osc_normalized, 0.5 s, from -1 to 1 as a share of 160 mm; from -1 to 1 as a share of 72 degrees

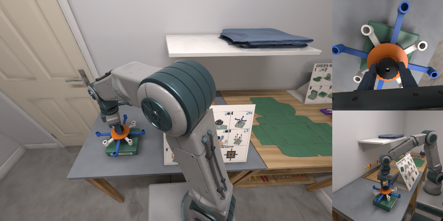R 380 361 148, 0 0 -100, -94 -35 0, 43. Base. Camera 6 147 616, 72 -4 -69, -5 -100 0

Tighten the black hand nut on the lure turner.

[-0.008, 0.006, -0.001, 0.005, 0.001, -0.691, 0.41, 0.000, 0.000, -0.001]
